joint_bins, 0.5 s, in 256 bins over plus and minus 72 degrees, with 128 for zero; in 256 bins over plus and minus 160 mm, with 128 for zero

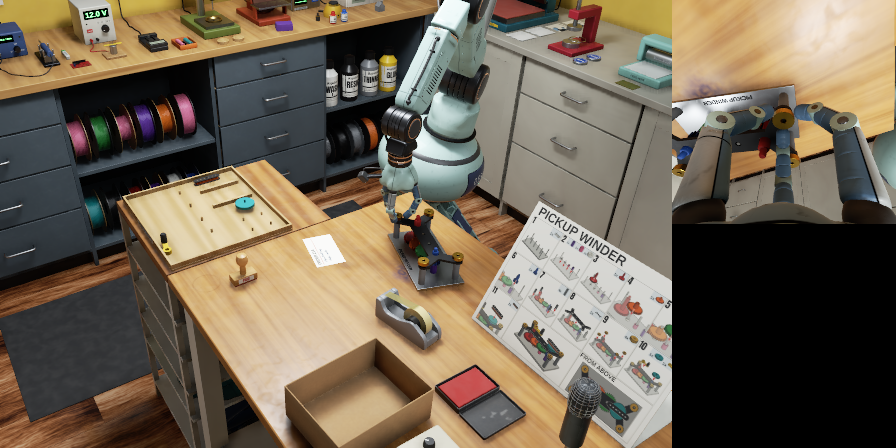R joints 90 31 108 16 42 164, -18 -478 884, 2 1 -100, -7 100 1, 28, tips 0 -22 146, 18 11 146, -20 10 147. Torso joints 233. Base. Camera 533 -1814 1824, -40 73 -56, 88 48 1

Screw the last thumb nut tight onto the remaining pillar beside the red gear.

128 127 127 127 130 119 54 128 127 128 128 128 128 128 128 128 128 128 128 128
